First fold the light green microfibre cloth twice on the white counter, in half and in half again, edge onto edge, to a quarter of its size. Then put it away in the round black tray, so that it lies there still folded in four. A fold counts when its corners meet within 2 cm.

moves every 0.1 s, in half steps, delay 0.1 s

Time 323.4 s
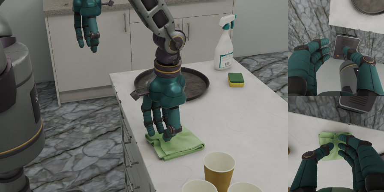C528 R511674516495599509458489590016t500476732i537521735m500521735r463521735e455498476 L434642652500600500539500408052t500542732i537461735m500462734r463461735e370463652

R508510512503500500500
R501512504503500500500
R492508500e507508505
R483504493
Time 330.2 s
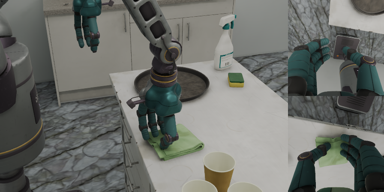C528 R507680516494599512458486590037t500466731i537529735m500531734r463530734e456501474 L434642652500600500539500408052t500542732i537461735m500462734r463461735e370463652

R499492501t500506498i500498499m500498499r500498499
R499484501t500496500i500506500m500505500r500506500
R497470500500496500500t500486502i500515501m500513501r500514501
R496458498499488499500t500484502i500516501m500514501r500515501
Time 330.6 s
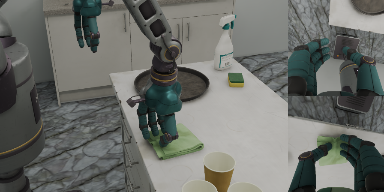C528 R507677516494599512457486589040t500466731i537533734m500534734r463534734e455499473 L435642652500600500539500408052t500542732i537461735m500462734r463461735e370463652

R496458498497472497500t500488501i500511500
R496470498495452494500m500505500
R496484498492438494500
R497488500491434492500
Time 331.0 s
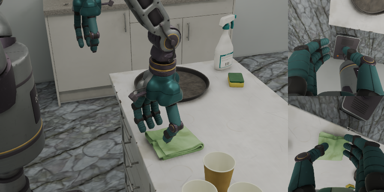C528 R506671515495599509436490576061t500454732i537544734m500544735r463544735e452496473 L434642652500600500539500408052t500542732i537461735m500462734r463461735e370463652

R497488500492436491500
R494490500492436491500
R495492497494436490500
R495494497496436490500
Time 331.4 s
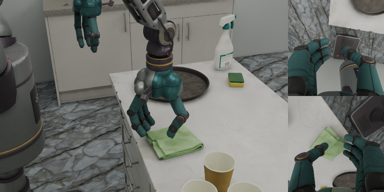C528 R506670515500600501405499532062t500454732i537544734m500544734r463544735e451494474 L434642652500600500539500408052t500542732i537461735m500462734r463461735e370463652

R495496497498436489500
R496498498499436487500
R496500498502438487500
R496502498502440487500
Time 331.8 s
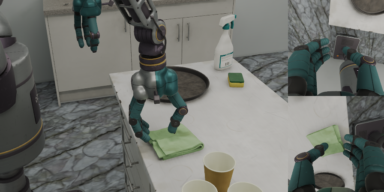C528 R506670515508600502401508485062t500454732i537544734m500544734r463544735e448492471 L434642652500600500539500408052t500542732i537461735m500462734r463461735e370463652

R496502498502450490500
R496500501502466493500
R499498499502482496500
hold
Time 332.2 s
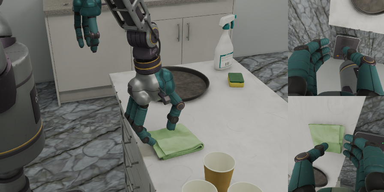C528 R506671515512599506410514459062t500454732i537544734m500544734r463544735e446492467 L434642652500600500539500408052t500542732i537461735m500462734r463461735e370463652

R497496500500500500500
hold
R497498500500500500500
R497500500
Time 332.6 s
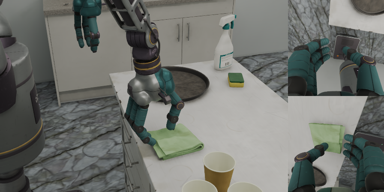C528 R506670514512599506410514458062t500454732i537544734m500544734r463544735e446492467 L434642652500600500539500408052t500542732i537461735m500462734r463461735e370463652

R497504500499500501500
R499510499
R500518500498500504500
R500524500497500505500
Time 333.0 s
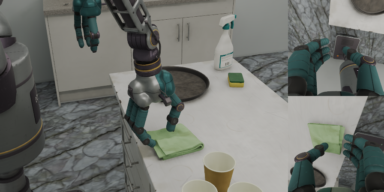C528 R506673514511599505410512458062t500454732i537544734m500544734r463544735e448495468 L434642652500600500539500408052t500542732i537461735m500462734r463461735e370463652

R501526499497500505500
R499528499498500504500
R499526499
R497522500
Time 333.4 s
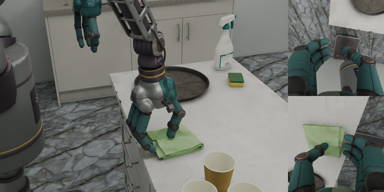C528 R506680514507600504410508458062t500454732i537544734m500544734r463544735e453500468 L435642652500600500539500408052t500542732i537461735m500462734r463461735e370463652

R497512500
R497506500
hold
hold
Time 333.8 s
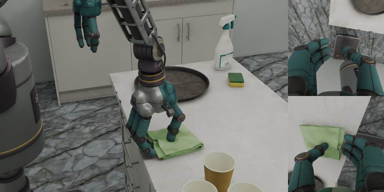C528 R506682514508600504410509458062t500454732i537544734m500544734r463544735e455501469 L434642652500600500539500408052t500542732i537461735m500462734r463461735e370463652

hold
R501496501498500504500t500505500i500495500m500495500r500495500
R504496502497500505500
R507496505495500507500i500495500m500495500r500495500
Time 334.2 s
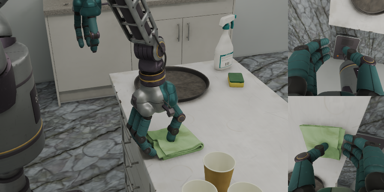C528 R506682514506600503410507458056t500456732i537541734m500541734r463541735e455502469 L434642652500600500539500408052t500542732i537461735m500462734r463461735e370463652

R507496505497500508500t500505500i500495500m500495500r500495500
R505494503497500508500t500501500i500499500m500499500r500499500
R504496502497500505500t500505499i500498500m500498500r500498500
Rt500508498i500496499m500496499r500496499
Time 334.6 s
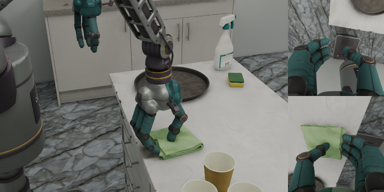C528 R508681515501600500409501458049t500460732i537538734m500537734r463537735e457504469 L434642652500600500539500408052t500542732i537461735m500462734r463461735e370463652

Rt500509498r500495499
R497498500i500496499m500496499
Rt500505499i500497500m500497500r500497500
Rt500502500
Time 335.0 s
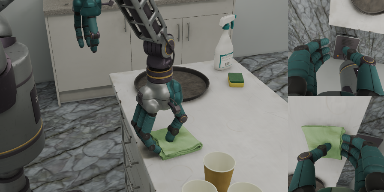C528 R508681515501600500409501458037t500468730i537532734m500532734r463532734e457505469 L434642652500600500539500408052t500542732i537461735m500462734r463461735e370463652

Rt500500501
Rt500499501
hold
R501498501500500503500t500503500i500498500m500498500r500498500
R503498503t500506499i500497500m500497500r500497500
R504498502i500497500r500497500
R503498503499500501500t500505499i500496500m500497500r500496500
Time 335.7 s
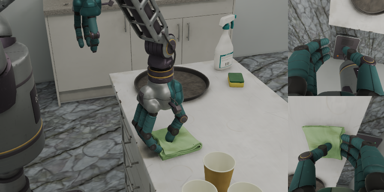C528 R509681515500600500409500458032t500470730i537530734m500530734r463530734e458506469 L434642652500600500539500408052t500542732i537461735m500462734r463461735e370463652

R503496503t500505499m500497500
R505496503499500501500i500497499m500497499r500497499
R505498503500500503500t500504499i500497499m500496499r500497499
R505498503i500497500
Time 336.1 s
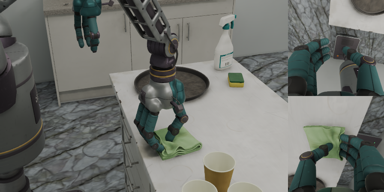C528 R510681516499600499409498458025t500474730i537527733m500527733r463526733e459507469 L434642652500600500539500408052t500542732i537461735m500462734r463461735e370463652

R504498504499500501500r500498500
R505498503499500501500t500502500i500498500m500498500r500498500
R504498502
R504498502t500502500i500498500m500498500r500498500
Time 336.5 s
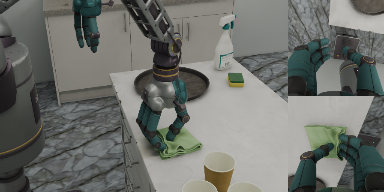C528 R511681516497600499409497458019t500477729i537524733m500524733r463524733e460508470 L434642652500600500539500408052t500542732i537461735m500462734r463461735e370463652

R501498501500500500500
Rt500501500i500498500m500498500
Rt500501500i500498500r500498500
Rm500498500
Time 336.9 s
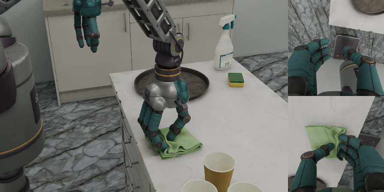C528 R512681517497600499409496458015t500479729i537522733m500522733r463521733e460508470 L434642652500600500539500408052t500542732i537461735m500462734r463461735e370463652

Rt500501500
Ri500498500m500498500
R497496500t500502500r500499500
R497494500
R499492501r500498500
R500488500t500502500i500499500m500498500
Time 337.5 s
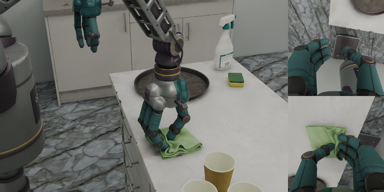C528 R512680517497600499409497458013t500480729i537521734m500521733r463520733e460508470 L434642652500600500539500408052t500542732i537461735m500462734r463461735e370463652

R501482501500500497500
R501476501502500496500t500502500i500498500r500499500
R501474504502500496500m500498500r500498500
R503478503t500502500
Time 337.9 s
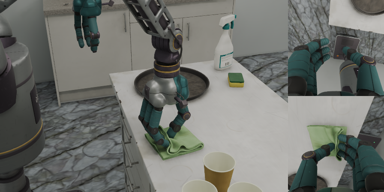C528 R512677517499600499409499458010t500482729i537519734m500520733r463519733e458505470 L434642652500600500539500408052t500542732i537461735m500462734r463461735e370463652

R501482501501500499500i500498500m500498500
R500490500t500502500m500497500r500498500
Rt500502500
Rt500503499i500498499
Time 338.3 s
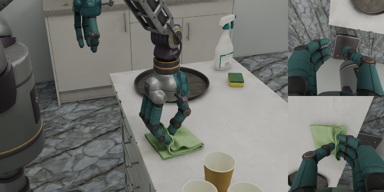C528 R513675517500600500409500458008t500482729i537518734m500519734r463517733e457504469 L434642652500600500539500408052t500542732i537461735m500462734r463461735e370463652

Rm500497499r500498500
R499494501
R503486503i500499500
R510476505
R519460510
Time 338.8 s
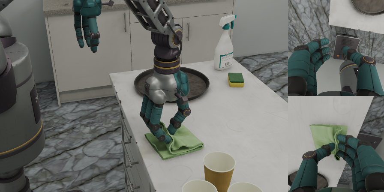C528 R514673518500600500409500458007t500483729i537516733m500519734r463515733e456503469 L434642652500600500539500408052t500542732i537461735m500462734r463461735e370463652

R526446514i500499500
R537442521t500503500
R547446523m500497499
R554458527m500496499
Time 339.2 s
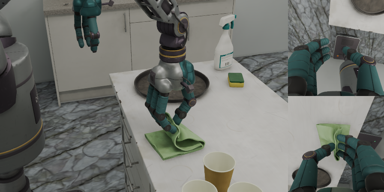C528 R520663521500600500409500458007t500483729i537515733m500519734r463515733e455501470 L434642652500600500539500408052t500542732i537461735m500462734r463461735e370463652

R558466529t500503499i500499500r500499500
R561476529m500495499
R558482529t500503499i500499500
R544488522t500504499i500499500r500499500
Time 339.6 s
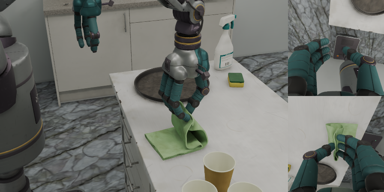C528 R533657527499600500409499458006t500484730i537515733m500518734r463514733e460506474 L435642652500600500539500408052t500542732i537461735m500462734r463461735e369463652

R526490514
R512494505i500499500r500499500
Rm500495499r500499500
Ri500499500
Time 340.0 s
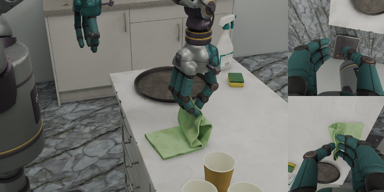C528 R538656529499600500409499458006t500484730i537514733m500518735r463513733e462507476 L434642652500600500539500408052t500542732i537461735m500462734r463461735e369463652

Rm500494498r500499500
R497496500t500505498i500499500
Rr500499500
hold
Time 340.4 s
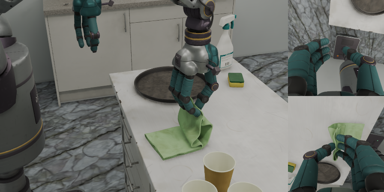C528 R538656529500600500409499458006t500484730i537513733m500518735r463512733e462507476 L434642652500600500539500408052t500542732i537461735m500462734r463461735e369463652

hold
hold
R507498505
R519502510
R537508518
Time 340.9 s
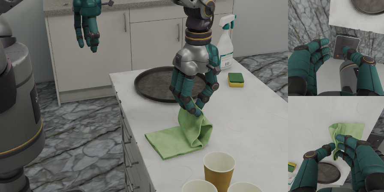C528 R539657530500600500409500458006t500484730i537513733m500518735r463512733e462507476 L434642652500600500539500408052t500542732i537461735m500462734r463461735e369463652

R551514524
R558522529
R558530529
R555538526
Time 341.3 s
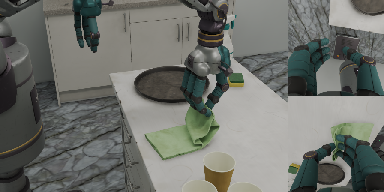C528 R552662536498600500409498458006t500484730i537513733m500518735r463512733e471519483 L435642652501600500539500408052t500542732i537461735m500462734r463461735e369463652

R551544524
R547548523
R544552520
R540552518
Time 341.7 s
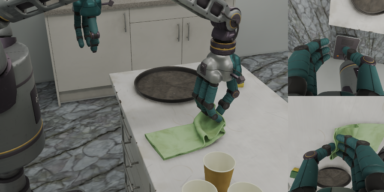C528 R562672540497600500409497458006t500484730i537513733m500518735r463512733e478533491 L434642652501600500539500408052t500542732i537461735m500462734r463461735e369463652

R536550516
R525538513
R515524508
R505508503
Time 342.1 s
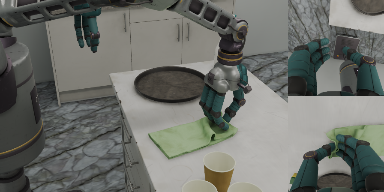C528 R568681543497600500409498458006t500484730i537513733m500518735r463512733e481542495 L435642652500600500539500408052t500542732i537461735m500462734r463461735e369463652

hold
hold
R499496499
hold
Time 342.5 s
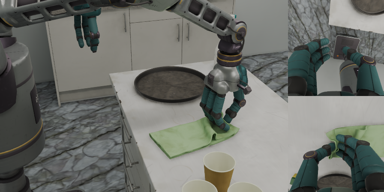C528 R568682544499600500409499458006t500484730i537513733m500518735r463512733e481542495 L434642652500600500539500408052t500542732i537461735m500462734r463461735e369463652

hold
R500496500t500496500i500508501m500502499r500508501
R504496502t500480502i500520502m500516500r500520502
R508496503t500470502i500530502m500524500r500522501
R510498505t500474501i500525501m500520500r500519500
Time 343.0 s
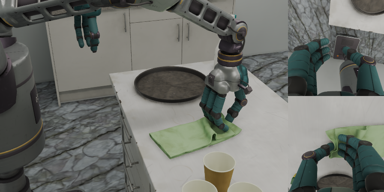C528 R570681544499600500409499458034t500469732i537531735m500531735r463528734e482543496 L434642652500600500539500408052t500542732i537461735m500462734r463461735e369463652

R509498508t500483500m500514500r500517500
R511498506
R511496506e507528507
R510496505t500499500e507532502
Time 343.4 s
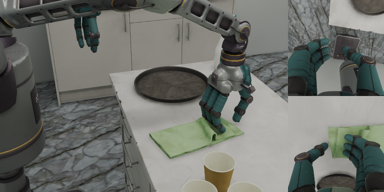C528 R572682545499600500409499458064t500453732i537545735m500545735r463544734e483546498 L434642653500600500539500408052t500542732i537461735m500462734r463461735e369463652

R510496505e505530503
R508494503e505524506
R504476502
R499458501
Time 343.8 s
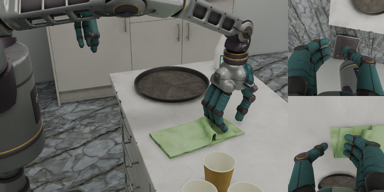C528 R574681546499600500409499458064t500452732i537545735m500545735r463545734e483549498 L435642652500600500539500408052t500542732i537461735m500462734r463461735e369463652

R491440492
R477436480
R462454464
R450478453
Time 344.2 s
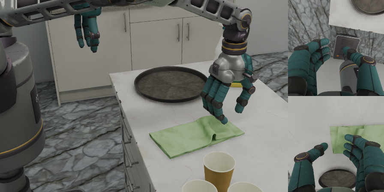C528 R571669543501600500409501458064t500452732i537545735m500545735r463545734e480538492 L434642653500600500539500408052t500542732i537461735m500462734r463461735e369463652

R442498447
R444504446
R445506447
R449506452
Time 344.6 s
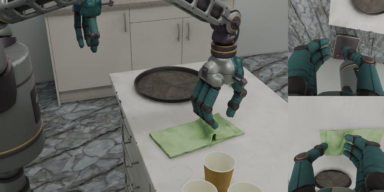C528 R559670532501600500409501458064t500452732i537545735m500545735r463545734e474529480 L434642652500600500539500408052t500542732i537461735m500462734r463461735e369463652

R460504464
R473500476
R485498489
hold
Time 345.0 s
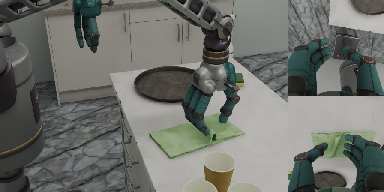C528 R553671526501600500409501458065t500452732i537545735m500545735r463545734e471525475 L434642652500600500539500408052t500542732i537461735m500462734r463461735e370463652

hold
hold
hold
R497496500
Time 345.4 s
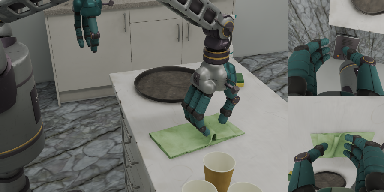C528 R553671526500600500409500458065t500452732i537545735m500545735r463545734e472526476 L434642652500600500539500408052t500542732i537461735m500462734r463461735e370463652

hold
R499496501
hold
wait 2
R496504501
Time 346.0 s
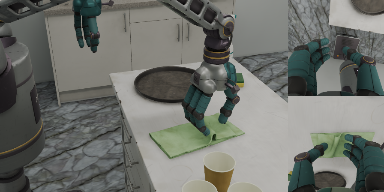C528 R554671526500600500409500458065t500452732i537545735m500545735r463545734e472526476 L434642652500600500539500408052t500542732i537461735m500462734r463461735e369463652

R496516504498500504500
R494532505497500505500
R495544507497500505500
R496544504
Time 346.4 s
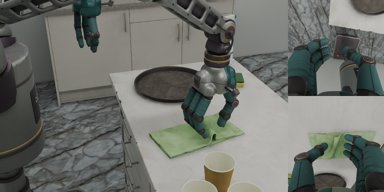C528 R553678527496600499409496458065t500452732i537545735m500545735r463545734e475531479 L435642652500600500539500408052t500542732i537461735m500462734r463461735e369463652

R496534501
R497518500
R497506500
hold
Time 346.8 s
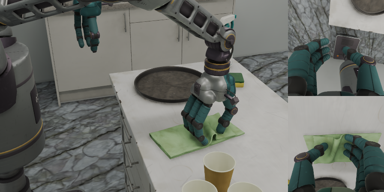C528 R553683528496600498410496458064t500453732i537545735m500545735r463545734e476534479 L434642652500600500539500408052t500542732i537461735m500462734r463461735e369463652

R497500500
hold
hold
Ri500499499
hold
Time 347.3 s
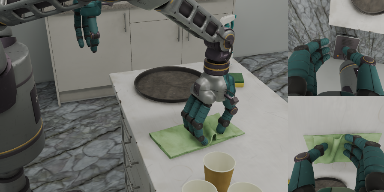C528 R553683528497600498409496458064t500453732i537545734m500545735r463545734e476534479 L434642652500600500539500408052t500542732i537461735m500462734r463461735e370463652

Rt500499501
hold
Rt500492500i500506500m500506500r500506500
R499500501t500485500i500513500m500513500r500513500
R501500501t500484500i500511501m500513500r500514500
R504498504t500486501m500510500r500511500
R505498503t500489500i500502500m500506500r500507500
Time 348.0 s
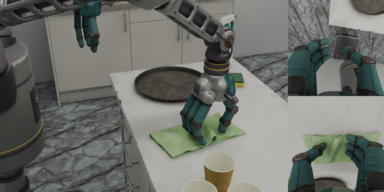C528 R553683528496600498409496458082t500444731i537554734m500555734r463555734e476534479 L434642652500600500539500408052t500542732i537461735m500462734r463461735e370463652

R505500503m500502500r500501500
R504500504t500501500i500499500m500499500r500499500
R504500504t500508500i500497500m500496500r500495500
Rt500512500i500495500m500494500r500494500
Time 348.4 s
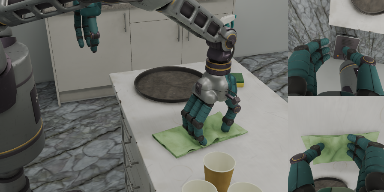C528 R555683529496600498409496458092t500439731i537555734m500559734r463560734e477535480 L434642652500600500539500408052t500542732i537461735m500462734r463461735e370463652

Rt500510499
Rt500508499i500496499m500495499r500495499
Ri500496500m500496500r500496500
R497498500t500502500
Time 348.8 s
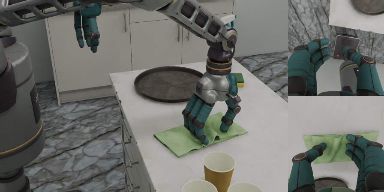C528 R555683529497600498409496458077t500448731i537551734m500553734r463554734e477536481 L434642652500600500539500408052t500542732i537461735m500462734r463461735e369463652

hold
Rt500500501
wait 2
R497500500m500499500
R497502500501500499500
hold
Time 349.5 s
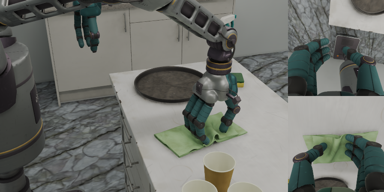C528 R555683529497600498409496458074t500449731i537548734m500551734r463552734e477535480 L434642652500600500539500408052t500542732i537461735m500462734r463461735e369463652

R497500500500500497500t500499500
hold
hold
hold
